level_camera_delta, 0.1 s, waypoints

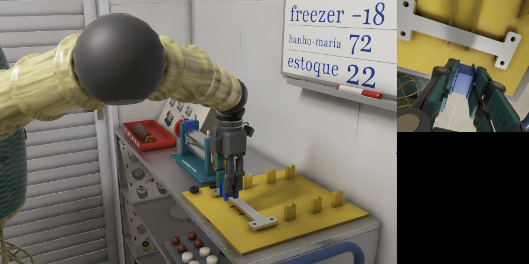R 72 433 930, 0 100 -1, 43 -1 -91, 28. Base. Camera 546, -1 30 95, 100 2 0

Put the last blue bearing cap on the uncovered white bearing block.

R490450590501501500490 B500500500
